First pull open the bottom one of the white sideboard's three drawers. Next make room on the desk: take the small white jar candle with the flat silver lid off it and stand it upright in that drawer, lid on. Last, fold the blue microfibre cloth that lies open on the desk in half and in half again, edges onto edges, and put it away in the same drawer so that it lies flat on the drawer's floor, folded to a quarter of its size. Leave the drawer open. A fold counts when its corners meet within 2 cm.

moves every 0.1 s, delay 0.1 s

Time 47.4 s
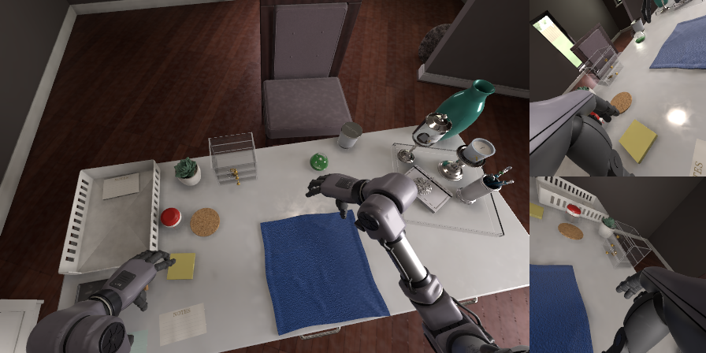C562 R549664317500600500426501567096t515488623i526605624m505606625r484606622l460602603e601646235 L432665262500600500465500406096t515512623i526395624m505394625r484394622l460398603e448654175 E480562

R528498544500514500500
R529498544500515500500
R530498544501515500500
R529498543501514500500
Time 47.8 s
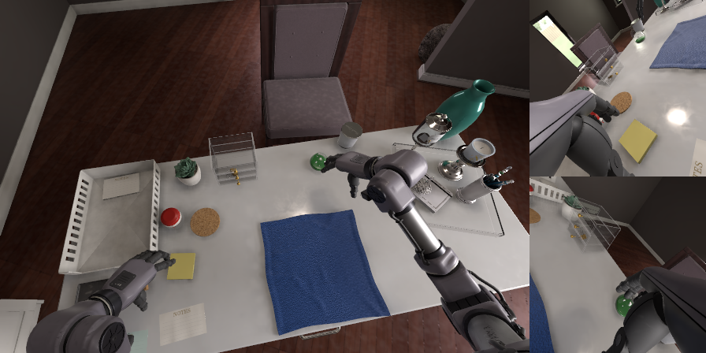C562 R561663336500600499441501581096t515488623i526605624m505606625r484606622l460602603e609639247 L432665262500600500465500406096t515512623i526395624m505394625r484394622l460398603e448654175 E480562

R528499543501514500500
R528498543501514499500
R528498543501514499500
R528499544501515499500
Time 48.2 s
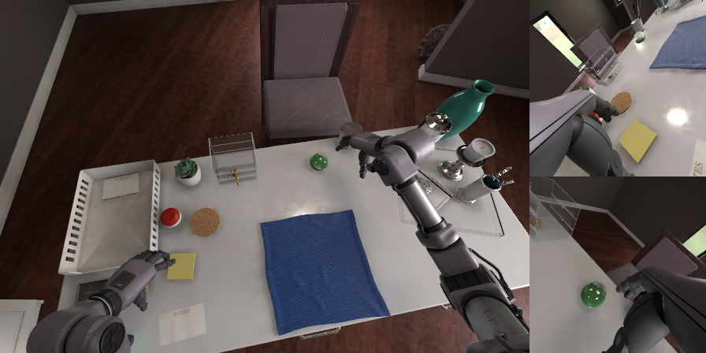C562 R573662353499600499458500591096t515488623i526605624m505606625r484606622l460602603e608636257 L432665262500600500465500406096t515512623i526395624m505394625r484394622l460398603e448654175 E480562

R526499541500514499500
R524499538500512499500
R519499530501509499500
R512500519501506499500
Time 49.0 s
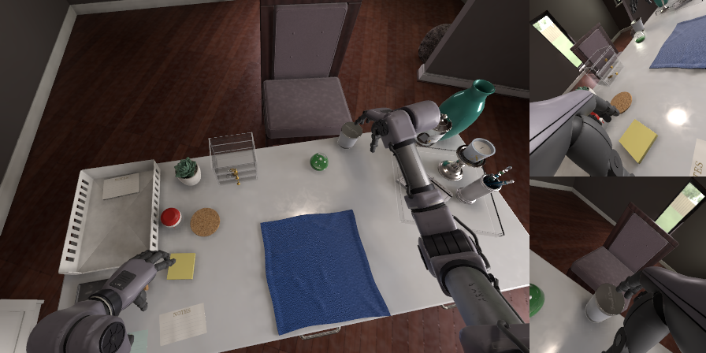C562 R588662376500600500482500598096t515488623i526605624m505606625r484606622l460602603e599632273 L432665262500600500465500406096t515512623i526395624m505394625r484394622l460398603e449654175 E480562

hold
R500500500500500500500
hold
hold
hold
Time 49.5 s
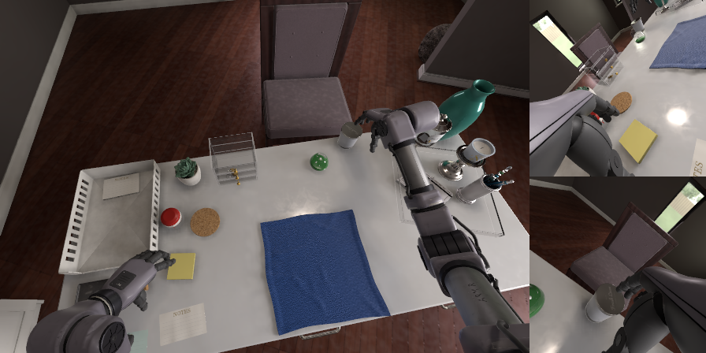C562 R588662376500600500483500599096t515488623i526605624m505606625r484606622l460602603e599632273 L432665262500600500465500406096t515512623i526395624m505394625r484394622l460398603e448654175 E480562

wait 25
R498501506
R496503514
R493505526
R491507534
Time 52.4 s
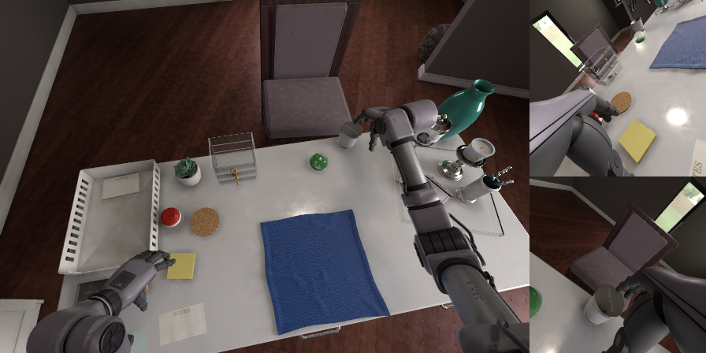C562 R587662378500600500483500599096t515488623i526605624m505606625r484606622l460602603e596631276 L432665262500600500465500406096t515512623i526395624m505394625r484394622l460398603e448654175 E480562

R489510535
R490515529
R494521518
R498526508
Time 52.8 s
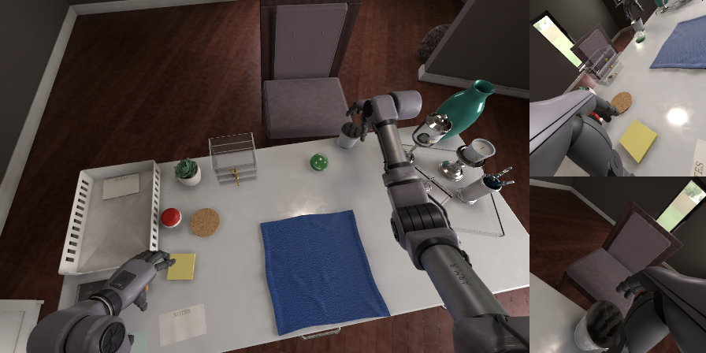C562 R584665390499600499483501599096t515488623i526605624m505606625r484606622l460602603e583626288 L432665263500600500465500406096t515512623i526395624m505394625r484394622l460398603e449654175 E480562

R500528502
R500528501t500506501i499495501m500498500r500499500l500499501
R499522500t500509501i499491501m500494500r500495500l501497502
R500517500t500511501i499489501m500491500r501492500l501494503
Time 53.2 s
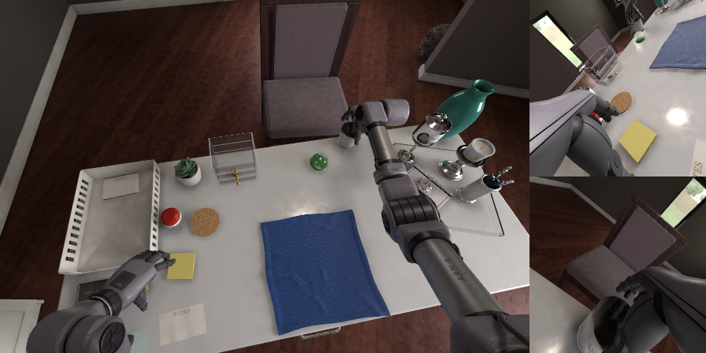C562 R583677394500600499483501599096t515490623i526604625m505606625r484606622l460602603e579624290 L432665262500600500465500406096t515512623i526395624m505394625r484394622l460398603e449654175 E480562

R501509500t500511500i499490500m500490500r501490500l502493504
Rt500500501i499490500m500490500r501490500l502492504
R500500501t500498500i499490500m500489500r501490500l502492503
Rt500497500i499489500m500489500r501489500l502491502
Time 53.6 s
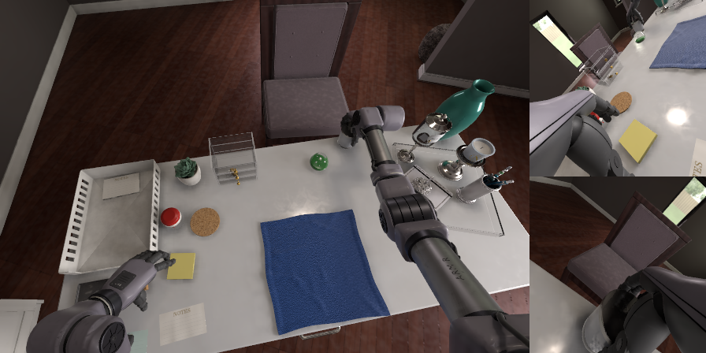C562 R583682394500600500483500599079t515500624i525591625m505596625r485596622l462595607e577624291 L432665262500600500465500406096t515512623i526395624m505394625r484394622l460398603e448654175 E480562

Rt500499500i499490500m500489500r501489500l502491501
Rt500501500i500500499m500494500r501492500l502492500
Rt501511502i500498500m500501500l501496500
Rt501525501i500493499m500500499
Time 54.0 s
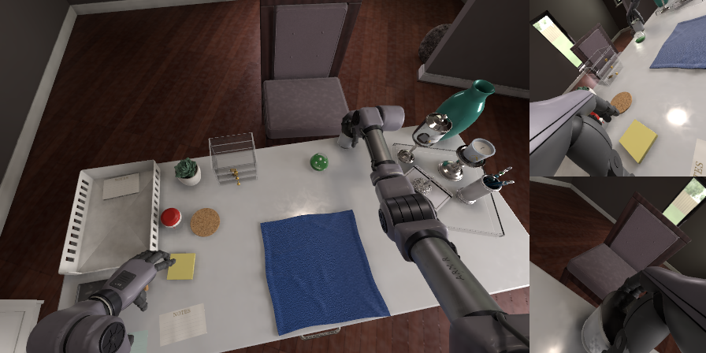C562 R583682394500600500483500599074t515494624i524582625m505583625r486581622l465581609e577624291 L432665262500600500465500406096t515512623i526395624m505394625r484394622l460398603e448654175 E480562

Rt501535500i499485499m500495499
Rt501532498i499481497m500490498
Rt502527497i498476497m500485498r500499500l500499500
Rr500497500l501497500
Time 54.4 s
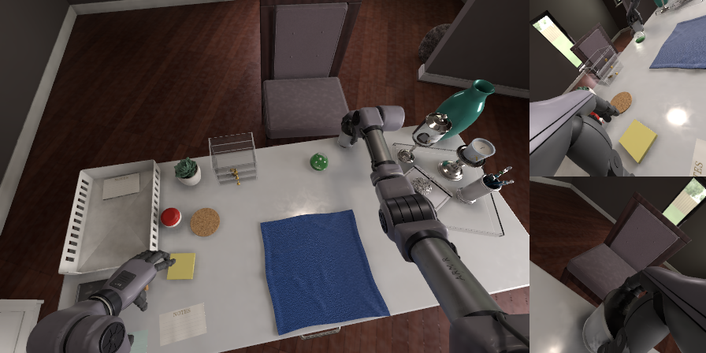C562 R583682394500600500483500599063t515507625i524584625m505586625r486580622l465580610e577624291 L432665262500600500465500406096t515512623i526395624m505394625r484394622l460398603e448654175 E480562

hold
hold
Rt502528497i498478496r500495499
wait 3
R500496499
R500490499
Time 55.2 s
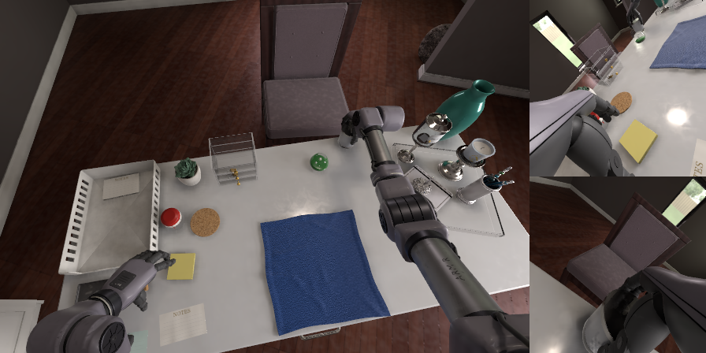C562 R583682394500600500483500599062t514506625i524582625m505584625r487577622l466577610e577624291 L432665262500600500465500406096t515512623i526395624m505394625r484394622l460398603e448654175 E480562

R501479497
R502468495
R503458487
R503455479
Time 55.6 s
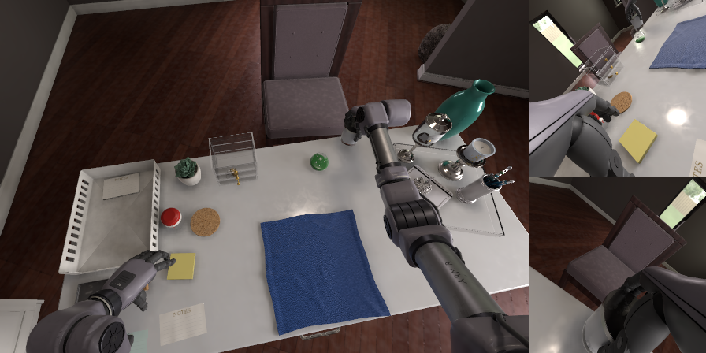C562 R583673392500600500483500599062t514506624i524582625m505584625r487577622l466577610e580626288 L432665262500600500465500406096t515512623i526395624m505394625r484394622l460398603e448654175 E480562

R501456471500499500500
R497464466500497500500t503529497
R488478460499494501500
R480491456499491501500
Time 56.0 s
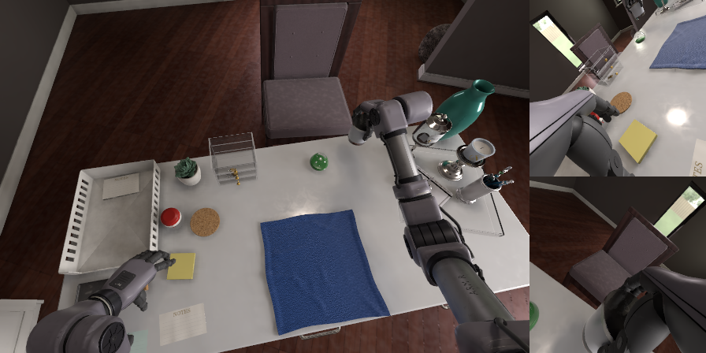C562 R583658381501600501482499598062t514506624i524582625m505584625r487577622l466577610e592631279 L432665262500600500465500406096t515512623i526395624m505394625r484394622l460398603e448653175 E480562

R474500452499489501500
R472504451499489500500
R471506450499488500500
R470506451499488501500
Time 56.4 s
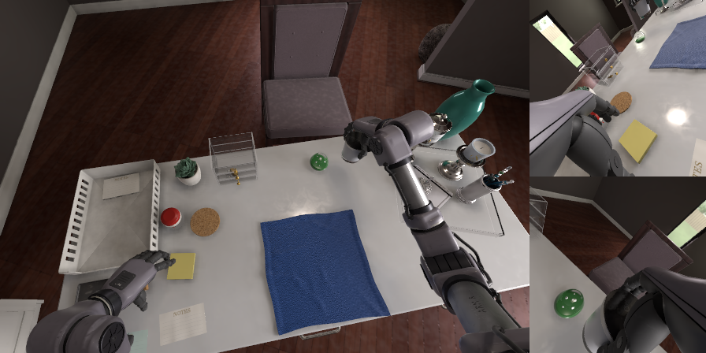C562 R572657359501600501466500594062t515506624i524582625m505584625r487576622l466577610e600636265 L432665262500600500465500406096t515512623i526395624m505394625r484394622l460398603e448654175 E480562

R471506451499488501500
R470506450499488501500
R470506450500488501500
R470506450500488501500
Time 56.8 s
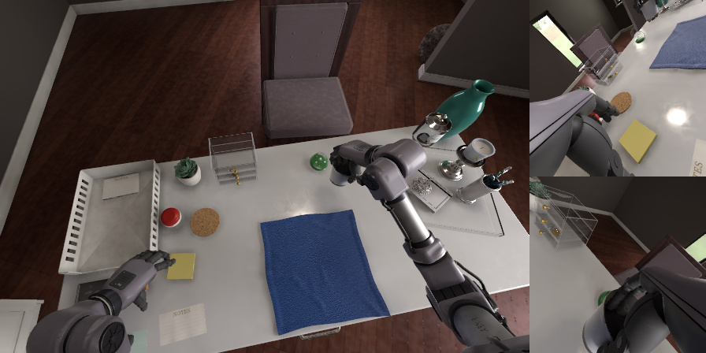C562 R560660339501600500451500587062t515506624i524582625m505584625r487576622l466577610e603642251 L432665262500600500465500406096t515512623i526395624m505394625r484394622l460398603e448654175 E480562

R471506451499488500500
R470506451499488500500
R470506452499489501500
R473506455499490501500r500498500
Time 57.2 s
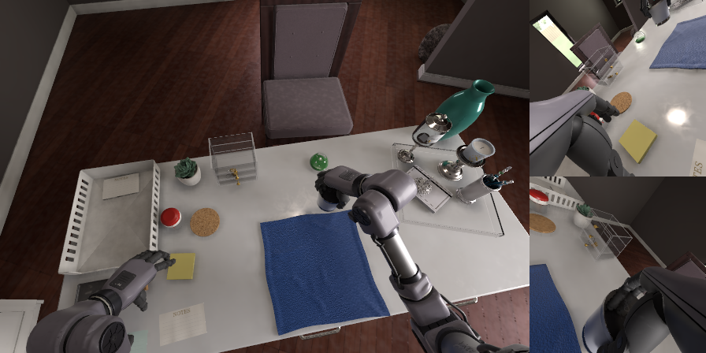C562 R550663321501600501439500579062t515506624i524582625m505584625r487576622l466577610e594649236 L432665262500600500465500406096t515512623i526395624m505394625r484394622l460398603e448654175 E480562

R480504466499492500500
R487502478499494500500
R493500490
R498499497500499500500
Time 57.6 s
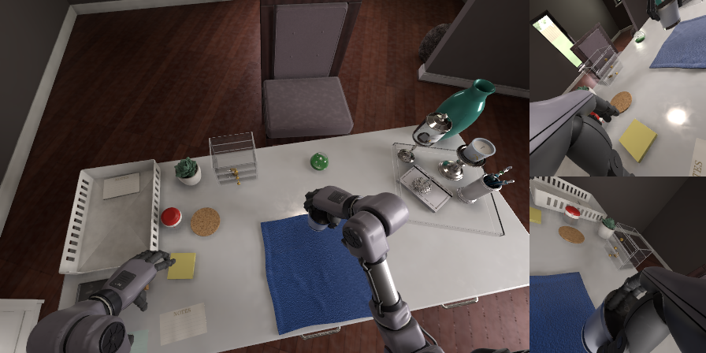C562 R540665306500600500430500571062t515506624i524582625m505584625r487576622l466577610e578654222 L432665262500600500465500406096t515512623i526395624m505394625r484394622l460398603e449654175 E480562

hold
hold
hold
B499504504
B497512510
